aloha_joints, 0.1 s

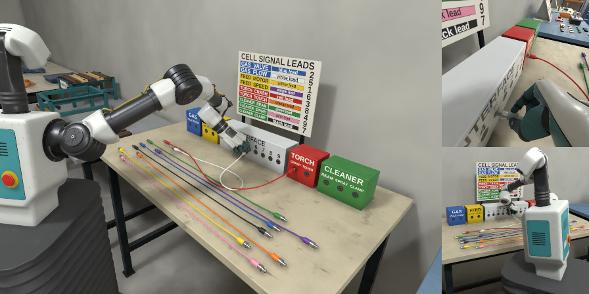R joints -30 129 76 -97 65 -29, 474 -630 56, 39 -30 -87, -61 -79 0, 0, tips 11 39 123, 15 61 126, 7 45 62, -10 43 56, -22 42 51. Torso joints 217. Base. Camera -652 -670 587, 90 11 -42, 13 -99 1
[-0.518, 2.244, 1.333, -1.693, 1.131, -0.503, 0.00, 0.011, 0.039, 0.123, 0.015, 0.061, 0.126, 0.007, 0.045, 0.062, -0.010, 0.043, 0.056, -0.022, 0.042, 0.051, 0.217, 0.000, 0.000, 0.000]

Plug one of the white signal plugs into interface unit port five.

[-0.583, 2.300, 1.266, -1.598, 1.141, -0.488, 0.00, 0.023, 0.076, 0.102, 0.026, 0.015, 0.097, 0.006, 0.045, 0.062, -0.011, 0.043, 0.056, -0.022, 0.042, 0.051, 0.217, 0.000, 0.000, 0.000]
